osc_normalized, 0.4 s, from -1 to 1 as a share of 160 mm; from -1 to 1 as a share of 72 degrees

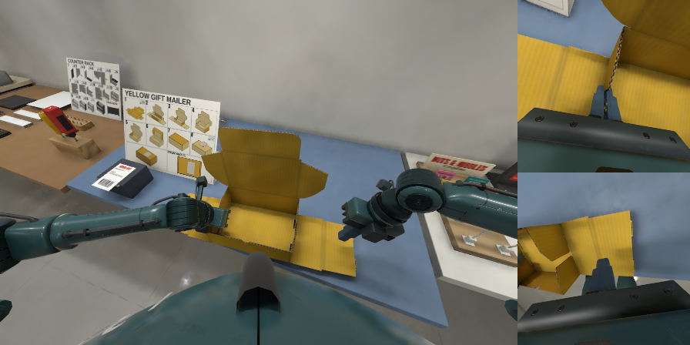R 332 -219 91, 8 28 -96, -24 -93 -29, 0. L 431 119 28, 50 -20 -84, -25 -96 7, 3. Base. Head 0 45. Camera 110 0 540, 71 0 -71, 0 -100 0

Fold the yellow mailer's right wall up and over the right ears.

[-0.115, -0.374, -0.381, 0.064, -0.012, 0.000, 1.00, 0.000, 0.000, 0.000, 0.000, 0.000, 0.000, 1.00, 0.000, 0.000, 0.000, 0.000, 0.000]
